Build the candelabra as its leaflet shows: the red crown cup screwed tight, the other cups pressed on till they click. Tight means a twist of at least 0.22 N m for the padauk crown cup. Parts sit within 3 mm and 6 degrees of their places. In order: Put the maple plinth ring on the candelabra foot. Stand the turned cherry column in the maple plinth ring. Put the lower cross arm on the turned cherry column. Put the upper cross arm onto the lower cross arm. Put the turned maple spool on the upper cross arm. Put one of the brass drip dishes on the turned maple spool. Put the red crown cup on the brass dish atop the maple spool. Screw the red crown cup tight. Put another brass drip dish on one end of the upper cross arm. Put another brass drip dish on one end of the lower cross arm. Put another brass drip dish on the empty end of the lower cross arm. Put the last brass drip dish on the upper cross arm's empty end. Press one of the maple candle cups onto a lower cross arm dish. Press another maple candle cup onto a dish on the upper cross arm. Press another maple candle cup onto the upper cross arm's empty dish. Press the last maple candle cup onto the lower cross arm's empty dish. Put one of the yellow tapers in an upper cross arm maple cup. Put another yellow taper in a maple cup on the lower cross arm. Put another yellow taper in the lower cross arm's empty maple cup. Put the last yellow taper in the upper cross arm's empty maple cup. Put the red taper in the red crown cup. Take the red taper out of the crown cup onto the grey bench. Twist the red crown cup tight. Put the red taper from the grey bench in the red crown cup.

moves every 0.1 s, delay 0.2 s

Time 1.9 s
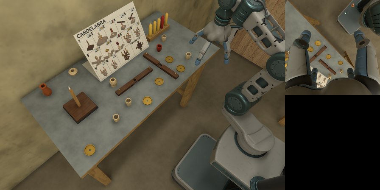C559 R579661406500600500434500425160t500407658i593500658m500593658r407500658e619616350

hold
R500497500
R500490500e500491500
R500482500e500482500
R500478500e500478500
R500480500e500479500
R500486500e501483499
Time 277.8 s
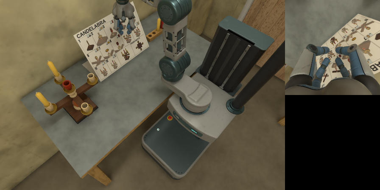C559 R478672456500600500424500565033t500474658i526500657m500526657r474500657e531607406

hold
hold
hold
R509504511500503500500
R520508524500507500500
R531512538500512500500
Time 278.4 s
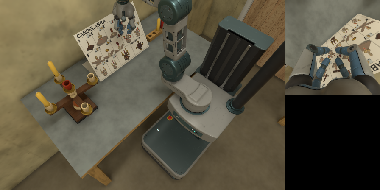C559 R479672456500600500424500565033t500474658i526500657m500526657r474500657e531607406

R536515545500516500500
R539516548500519500500
R540517549500521500500
R540517549501522500500
R540517549501522500500
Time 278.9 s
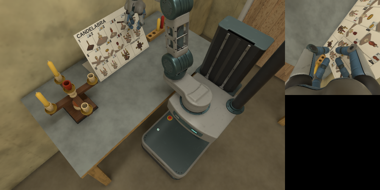C559 R496680478500600499445501583033t500474658i526500657m500526657r474500657e534609419

R539516549501522500500
R539516549501522500500
R538517549501520500500
R537517547501517500500
R531514540501513500500
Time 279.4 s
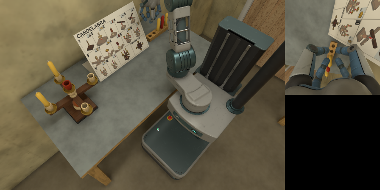C559 R517689504500600499482501598033t500474658i526500657m500526657r474500657e539616438

R523511530501509500500
R512506517501505500500
hold
hold
hold
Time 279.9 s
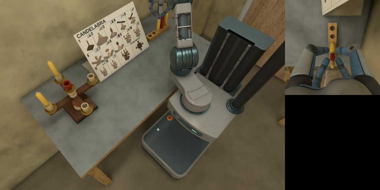C559 R530695521500600499501501600033t500474658i526500657m500526657r474500657e544624450

hold
hold
R500510499
R501522499e502501503
R501533499e502503505
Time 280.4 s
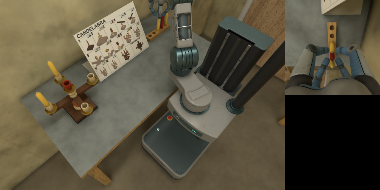C559 R530696520500600500500500600033t500474658i526500657m500526657r474500657e543623450

R501538500
R500539499
R499536499
R500529500
R501521500t500506500i495500500m500495500r505500500
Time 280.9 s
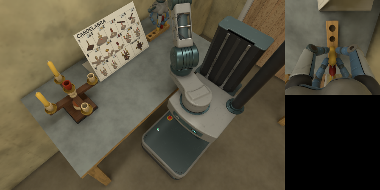C559 R530715520500600500500500600033t500474658i526500657m500526657r474500657e543627453

R500511500
Rt500506499i495500500m500495500r505500500
Rt500506499i495500500m500495500r505500500
Rt500506500i495500500m500495500r505500500
Ri495500500m500495500r505500500
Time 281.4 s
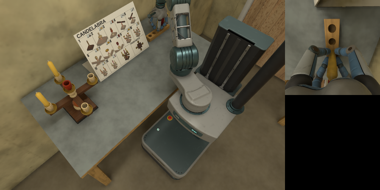C559 R530721520500600500500500600020t500481657i521500657m500521658r479500657e543629454

Rt500499500i495500500m500500499r500500499
Rt500505497i494500497m500492496r507500496
Rt500510495i488500493m500486493r514500493
Rt500510495i488500493m500486493
R500498500
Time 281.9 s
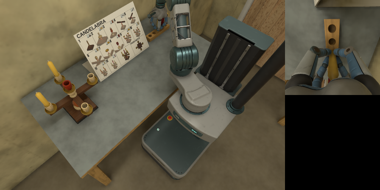C559 R530721520500600500500500600016t500483657i517500657m500519657r482500657e543629454

R500488500
R500478499
R498474496500499500500
R495476490500497500500
R488476479500493500500
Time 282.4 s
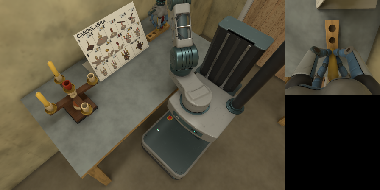C559 R530713520500600500500500600016t500484657i517500657m500519657r482500657e543626452

R481475466500489500500
R476473457499485500500i488500493m500486493r514500493
R474473453499483500500t500510495i486500492m500484492r515500492
R473473451499481499500t500511494i484500491m500482491r517500491e495479458
R472474449499481499500t500512494i483500491r518500491
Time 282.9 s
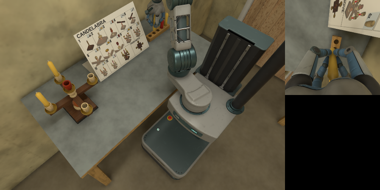C559 R520700502499600501478499598016t500484657i517500657m500518657r482500657e539614435

R472474449499481500500
R472475449499480500500
R471477449499480500500
R470480449499481500500
R467484449499481499500
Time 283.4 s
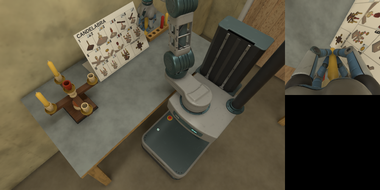C559 R505687475500600501445499584015t500484657i517500657m500518657r482500657e538607412

R465487450499482499500
R463489451499483500500
R462490451499484500500e497499482
R462489451499485500500
R462489451499486500500
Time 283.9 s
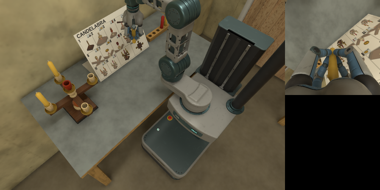C559 R486680448500600501421500562015t500484657i517500657m500518657r482500657e537605397

R461489452499486500500
R461490452500487500500m499481490
R461491452500489500500
R462492452499490500500
R461494452499490501500
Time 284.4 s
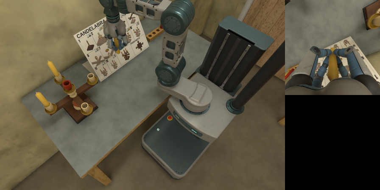C559 R466674422501600501409500541015t500484657i517500657m500518657r482500657e530606389

R460495453500491501500
R460497454500492501500
R461499456500493500500
R467501464500495500500
R474503472500497501500
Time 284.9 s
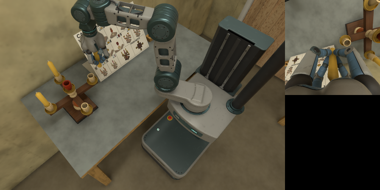C559 R445672397501600500404501526015t500484657i517500657m500518657r482500657e515607383

R486502485499498501500
hold
hold
hold
R500500500
